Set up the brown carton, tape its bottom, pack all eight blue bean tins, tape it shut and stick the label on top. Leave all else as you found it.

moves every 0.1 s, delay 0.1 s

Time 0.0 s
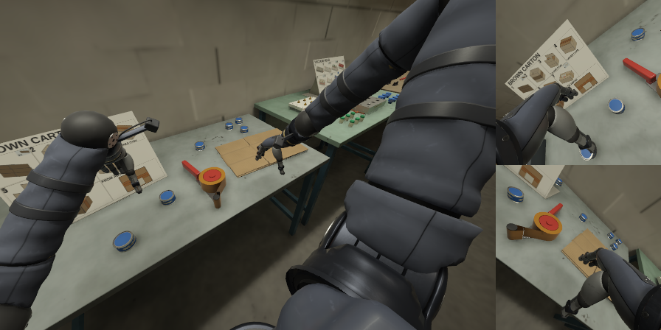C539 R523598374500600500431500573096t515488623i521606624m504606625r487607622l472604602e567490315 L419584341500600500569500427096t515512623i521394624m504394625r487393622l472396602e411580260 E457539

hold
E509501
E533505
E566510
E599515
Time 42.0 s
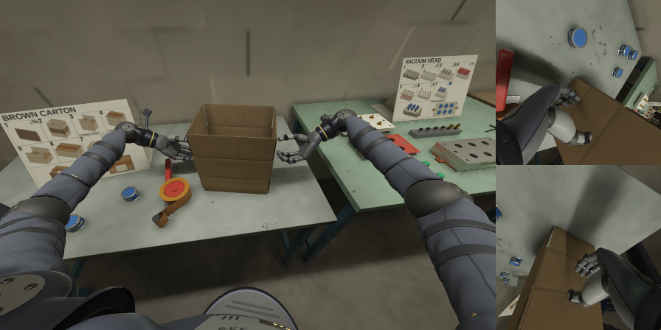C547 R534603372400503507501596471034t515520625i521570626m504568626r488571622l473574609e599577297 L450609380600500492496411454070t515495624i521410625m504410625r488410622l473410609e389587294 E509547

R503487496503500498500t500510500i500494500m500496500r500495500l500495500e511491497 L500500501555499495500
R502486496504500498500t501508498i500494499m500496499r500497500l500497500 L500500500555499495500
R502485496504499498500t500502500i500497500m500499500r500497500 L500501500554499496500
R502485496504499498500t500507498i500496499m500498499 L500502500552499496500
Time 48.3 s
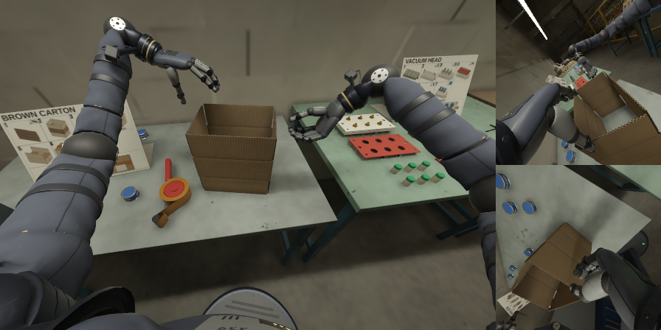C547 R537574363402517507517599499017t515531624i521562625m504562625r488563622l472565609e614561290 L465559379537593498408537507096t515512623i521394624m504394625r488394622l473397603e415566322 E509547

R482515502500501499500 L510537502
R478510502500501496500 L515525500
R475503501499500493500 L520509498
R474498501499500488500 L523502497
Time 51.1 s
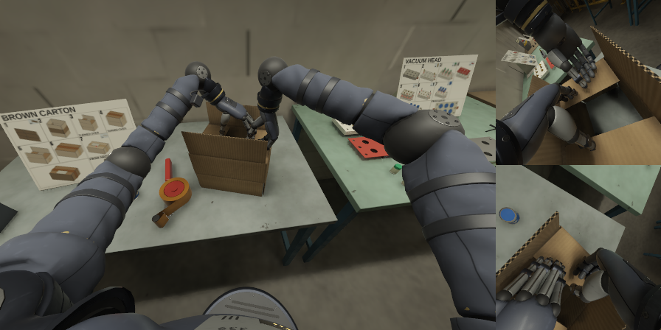C547 R507591366436577506576564493017t515531624i521562625m504562625r488563622l472565609e575545309 L493594378501600500400501509096t516509624i521394624m504394625r488394622l473397603e429577324 E509547

R506459492501499500500 Lt502502499
R505457489502497500500 Lt501502499
R500464485505496501500 Lt501502499
R494475483509494502500 Lt501502499
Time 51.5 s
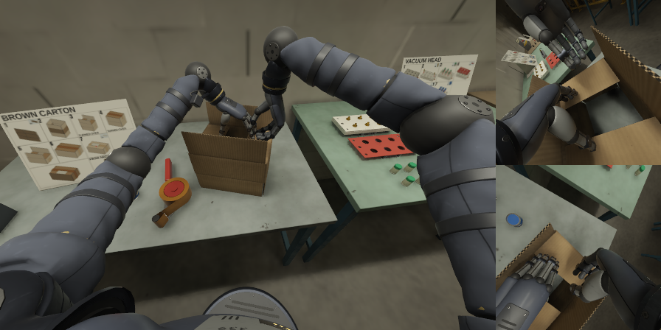C547 R509575362436576506576565496017t515531624i521562625m504562625r488563622l472565609e578538308 L493594378501600500400500509096t516510623i521394624m504394625r488394622l473397603e429577324 E509547

R489484481512491503500e517491493
R486490478513489504500e518494493 Lt501502499
R485493477514489504500 Lt501502499m499500501
R485493478515489504500 Lt502502499
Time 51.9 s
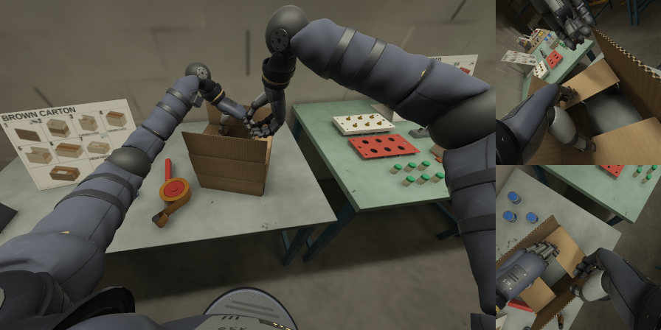C547 R505567354432572510573567516017t515531624i521562625m504562625r488563622l472565609e585534305 L493595378501600500400501509096t515511623i521394624m504394625r488394622l473397603e429577324 E509547

R485493479515489504500 Lt504501500
R488496484512490503500 Lt504499500
R491502492509493502500 Lt503498501
R496507502505496501500 Lt501497501
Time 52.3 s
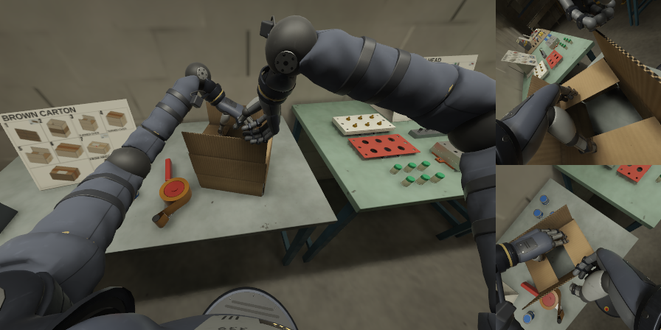C547 R499564345426566514565564541017t515531624i521562625m504562625r488563622l472565609e591534303 L493595378501600500400501509096t517512622i521394624m504394626r488394622l473397603e429577324 E509547

R500512511502498501500 Lt500496501
R503513518
R505511522 Lt499496501m500501500
R505512523r500502500
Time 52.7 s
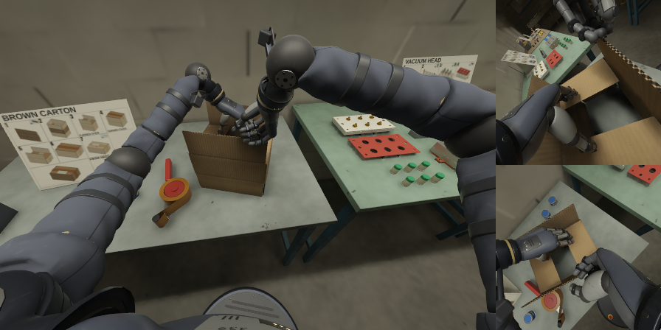C547 R498568349425564515562563546016t515531624i521562625m504561625r488561621l472565609e592537303 L492595378500600500400500509096t517511623i521394624m503393626r488394622l473397603e429577324 E509547

R504515523r500504501 Lm501501499
R504518523m499504502r499506501 Lt499497500
R504522522m499505502r499508502e498508502
R503523518r499509502e498508502 L499499502
